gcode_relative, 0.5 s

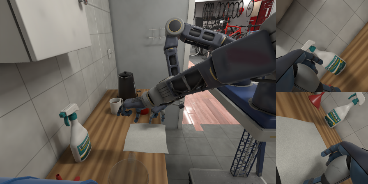R 632 -29 57, 10 4 -99, 92 37 11, 44, tips 13 1 105, 12 77 106, 5 37 62, -8 34 55. L 761 140 202, 36 -3 -93, -93 7 -36, 43, tips 13 -1 105, 13 -78 106, 5 -37 62, -8 -34 55. Camera 662 604 531, 9 -90 -42, -100 -8 -5

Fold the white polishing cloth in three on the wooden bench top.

T1 G91 G1 X-24.8 Y-11.5 Z-14.2 A4.8 B-13.6 C-3.4 S34.6
T1 M100 (thumb) 0.0 -1.1 -1.1
T1 M100 (index) 0.2 -2.6 -1.1
T1 M100 (middle) 0.5 0.0 1.3
T2 G91 G1 X-85.0 Y-12.1 Z-76.3 A-0.8 B-6.6 C-0.2 S35.3
T2 M100 (thumb) 0.0 -7.3 0.5
T2 M100 (index) 0.0 7.6 0.5
